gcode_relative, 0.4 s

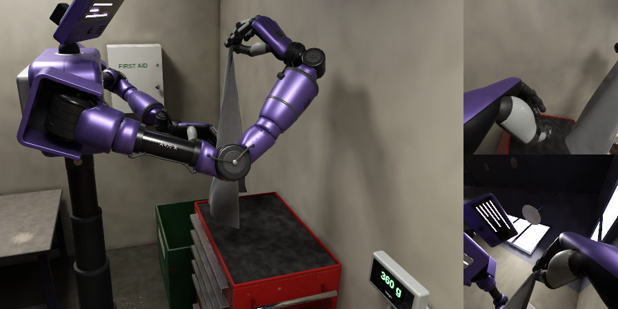R 631 -62 893, -53 78 -33, -26 22 94, 0, tips 24 76 217, 38 91 221, 7 87 218, -22 88 213, -48 92 191. L 614 200 362, 19 -86 -47, -98 -13 -17, 44, tips 26 -47 218, 36 -117 219, 7 -117 219, -22 -118 213, -48 -121 191. Camera 160 -1558 1049, 28 89 -36, 95 -30 1

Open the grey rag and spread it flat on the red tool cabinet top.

T2 G91 G1 X0.0 Y0.0 Z0.0 A0.0 B0.0 C0.0 S44.0
